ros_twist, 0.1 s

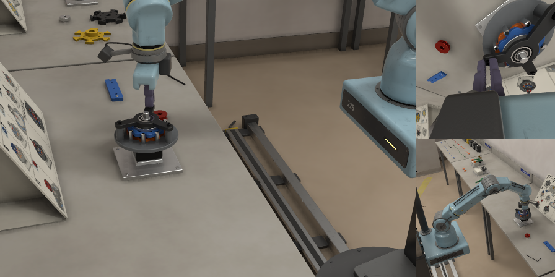R 657 -28 116, -1 0 -100, 34 94 0, 7. Base. Camera 921 1212 743, -26 -83 -49, -96 29 2

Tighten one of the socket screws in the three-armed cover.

twist: {linear: {x: -0.009, y: 0.005, z: 0.000}, angular: {x: 0.02, y: -0.01, z: -1.38}}
gripper: {position: 0.005}
cmd_vel: {linear: {x: 0.000, y: 0.000}, angular: {z: 0.00}}
